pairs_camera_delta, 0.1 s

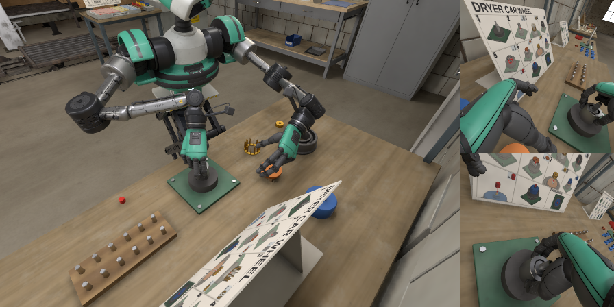R -89 52 739, 0 74 68, -2 67 -74, 38, tips 15 17 124, 24 69 125, 6 71 125, -10 43 56, -22 42 51. L 92 14 701, -75 48 46, 2 -68 74, 96, tips 15 12 123, 24 -105 124, 6 -106 125, -10 -40 67, -21 -39 59. Base. Camera 1471, 0 -74 -68

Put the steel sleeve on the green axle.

R: position x=+0 y=+0 z=+0 grip=-15 thumb thumb_x=+0 thumb_y=+5 thumb_z=-1 index index_x=-1 index_y=-3 index_z=-1 middle middle_x=+0 middle_y=-3 middle_z=-1 ring ring_x=+0 ring_y=+0 ring_z=+0 little little_x=+0 little_y=+0 little_z=+0 | L: position x=+0 y=-11 z=+17 rotation rx=-0.3 ry=-3.2 rz=-1.7 grip=-2 thumb thumb_x=+0 thumb_y=-5 thumb_z=+1 index index_x=+0 index_y=+6 index_z=+1 middle middle_x=+0 middle_y=+5 middle_z=+0 ring ring_x=+0 ring_y=+0 ring_z=+0 little little_x=+0 little_y=+0 little_z=+0 | base forward=+0 left=+0 turn_left=+0.0
